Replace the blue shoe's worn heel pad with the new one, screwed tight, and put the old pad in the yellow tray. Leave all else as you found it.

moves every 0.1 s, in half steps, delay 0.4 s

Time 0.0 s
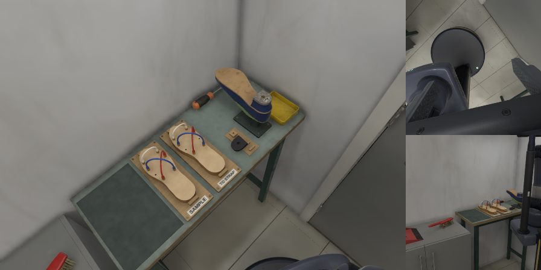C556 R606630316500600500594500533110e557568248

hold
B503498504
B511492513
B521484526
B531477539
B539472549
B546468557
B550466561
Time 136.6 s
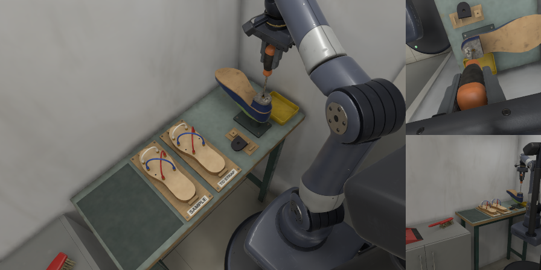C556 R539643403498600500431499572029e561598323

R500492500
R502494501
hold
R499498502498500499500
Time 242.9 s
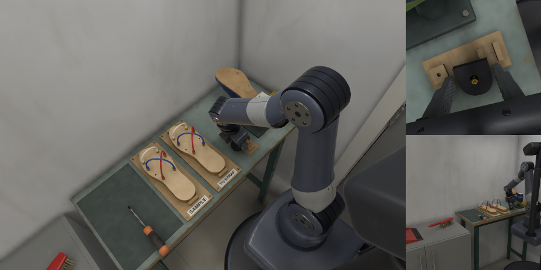C556 R519719384524596511561494421058e545602334

hold
R500500500500500500495
R501500498
hold
hold
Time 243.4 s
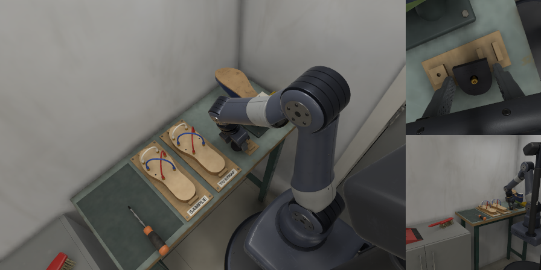C556 R519719384525596510560493421058e545602334

hold
R500498500
R500500500
hold
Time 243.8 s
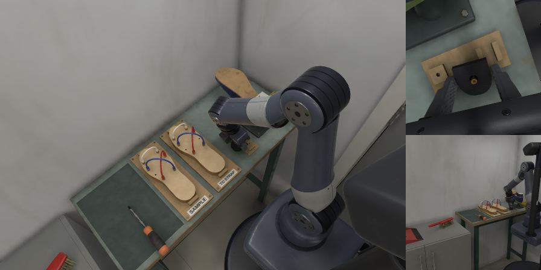C556 R519719384525596510560493421053e545602334

R503502499
hold
R503502499
R503502499498500499500
R502500501500500500500
R503500499500500500500
hold
R501500498
hold
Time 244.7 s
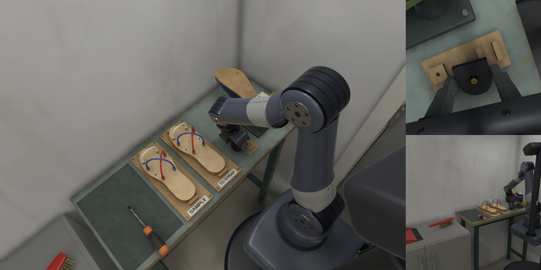C556 R519719384525596510561493421053e545602334

hold
R502500501498500499460
R502500501498500499460
R501500498500500500460
R501500498500500500490
R502500501500500500490
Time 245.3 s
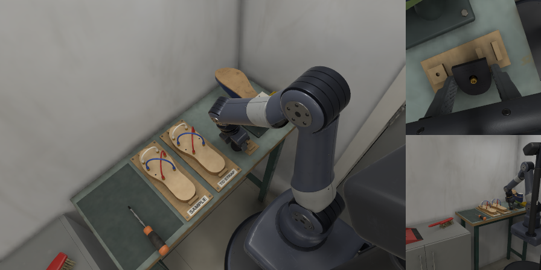C556 R519719384525596511561493421052e545602334

R502500501500500500490
hold
hold
hold
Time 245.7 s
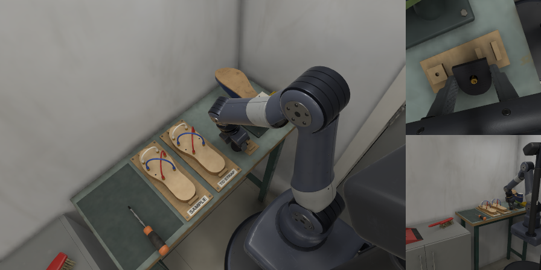C556 R519719383525596510561493421049e545602334

hold
R500496500
R498494499
R498492499
R498490499
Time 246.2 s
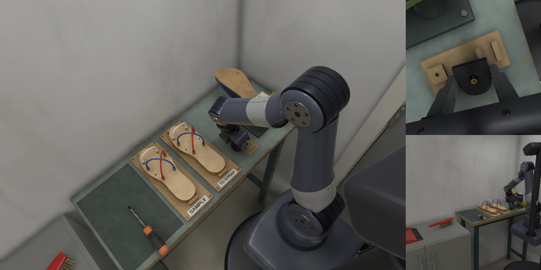C556 R519719383525596510561493421049e545602334

R498488499
R498488499
R499490502
R500494500
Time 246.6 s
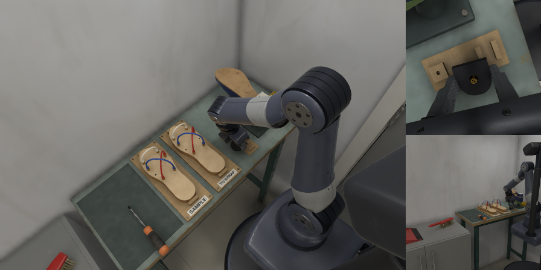C556 R518718383525596510561493421049e545602333

R500496500
hold
hold
hold
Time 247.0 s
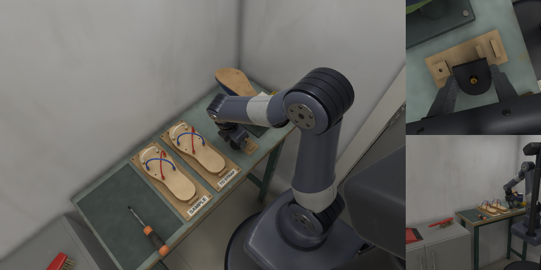C556 R518716383525596510561493421049e546602332

R501490498499498502500
R499476497500496504500
R495462497501494507500
R492454498501494507500
R490448497501494507500
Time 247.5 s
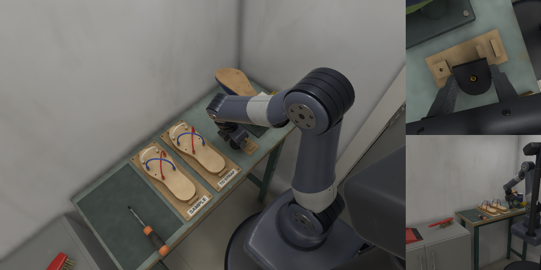C556 R518715383525596510561493421049e546601332

R491450495498492508500
R493452496498490508500
R494452499499488506500
R496454500497484505500
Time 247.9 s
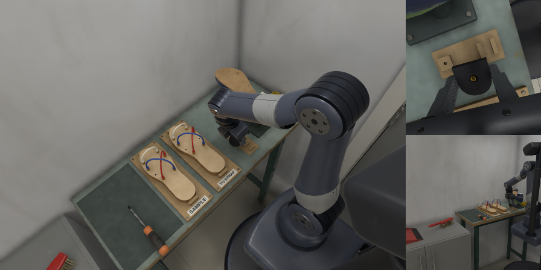C556 R516707383520597512564496424049e552599325

R500458500497480505500
R504458502495474504500
R505462503494472504500
R504464502494470504500
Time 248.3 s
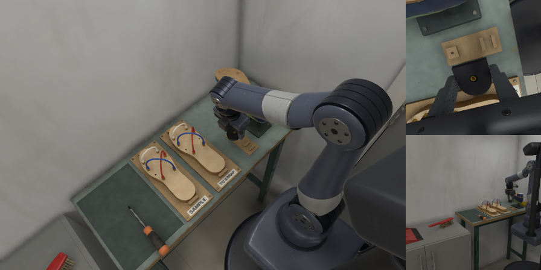C556 R515696382513598512571499429049e558598320

R504466502496470503500
R504466502496470503500
R504468502495470502500
R505470503495470502500
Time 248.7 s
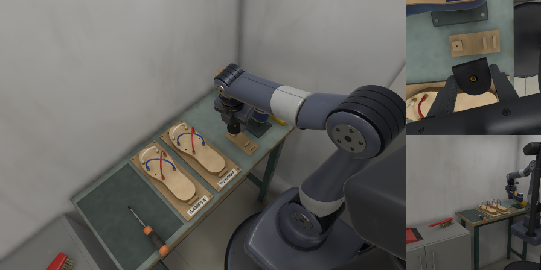C556 R515688382508599510582499442049e561598317

R509474505495470502500
R513480509495470502500
R515484514497470501500
R516488517497472501500
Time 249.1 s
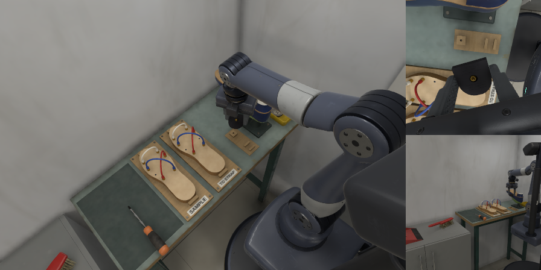C556 R515681383504600508593499463049e563598314

R516488517496472500500
R517488515496470498500
R519488512498470499500
R520488515497468501500
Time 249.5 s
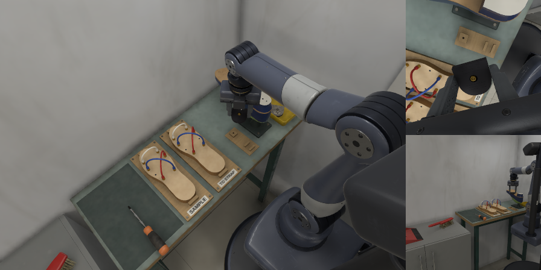C556 R518676385501600506599500485049e563598313

R521490515496470500500
R521490515496470498500
R522490518498470499500
R523494521498470499500
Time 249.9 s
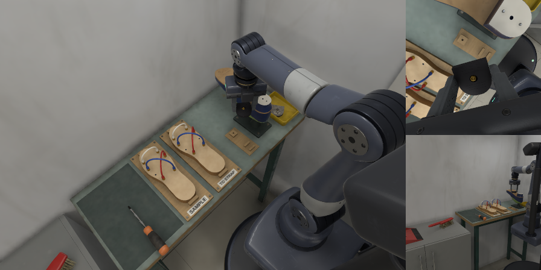C556 R522673388500600503599500511049e563598315

R527498523498470499500
R531498527500470500500
R534498531500470500500
R534500531500470500500
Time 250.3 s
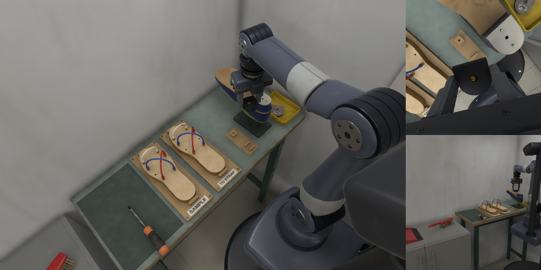C556 R527671392500600501594500534049e562598317

R530504529500472500500
R527512523501478498500
R520520517501482498500
R511522510
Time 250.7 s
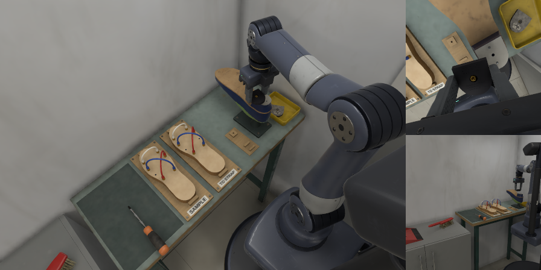C556 R533671398500600500584500555049e561598321

R507520504500496500500
R502512501
hold
hold
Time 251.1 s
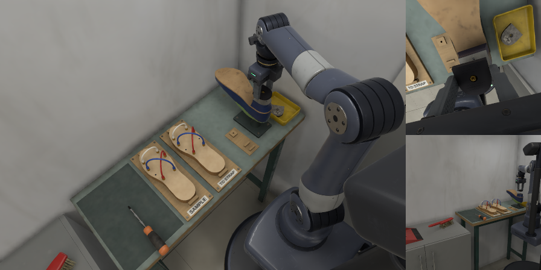C556 R538673403500600500574500567049e561598323

hold
R503500499
R503502499
R500504500
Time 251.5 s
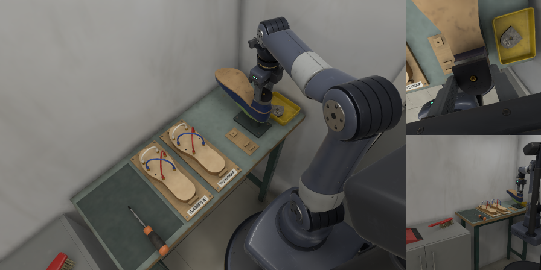C556 R539676403500600500573500568049e561599324

R500504500
hold
R502502501
R500504500
R500506500
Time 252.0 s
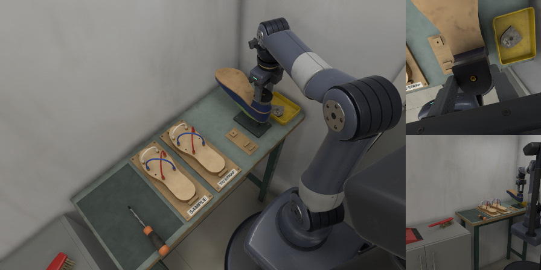C556 R539677403500600500573500568049e561599324

R500506500
R500506500
R500506500502498501500
R501506498
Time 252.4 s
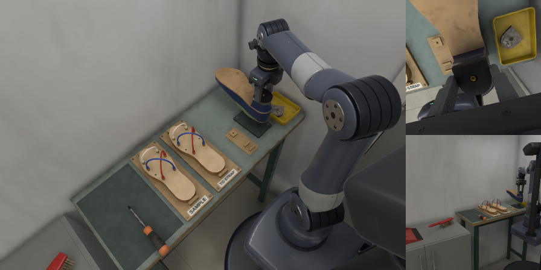C556 R539678404500600500573500568049e561599325

hold
R502502501
R500504500
R500506500
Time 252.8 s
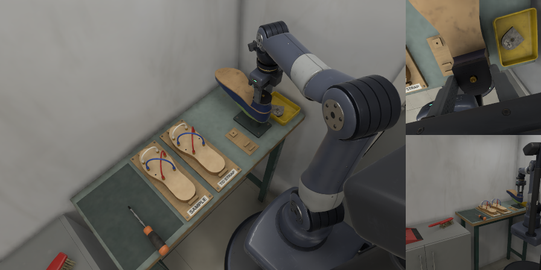C556 R539680403500600501573500569049e561599325

R500506500
R501506498
hold
R500500500
hold
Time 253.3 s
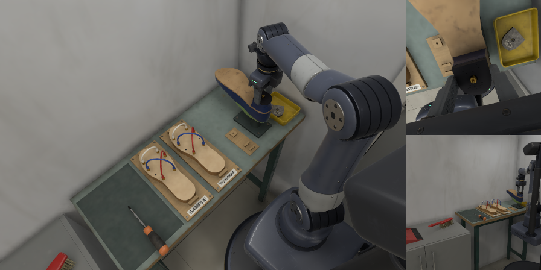C556 R538680403500600501573500569049e560599325

R500500500500500500500
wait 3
R501500498
R501504498
R501506498
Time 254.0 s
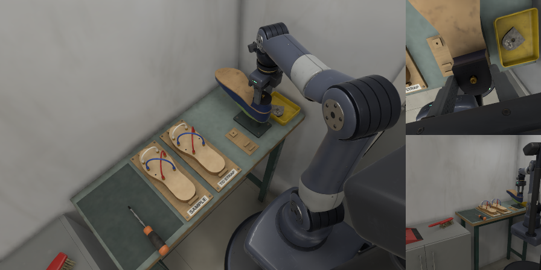C556 R538680403500600501573500569049e560599325

R501508498
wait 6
R500502500
hold
hold
R500502500500500500514
R500502500500500500507
hold
hold
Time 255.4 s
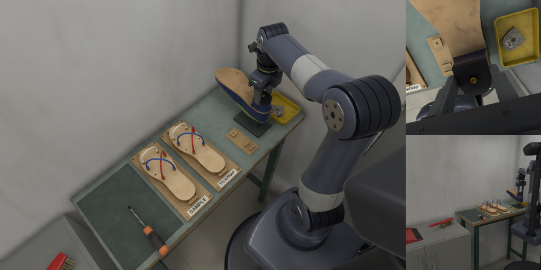C556 R538680403500600500573500569049e560599325

R500498500
R501496498
R501492498
R501490498
R503492499
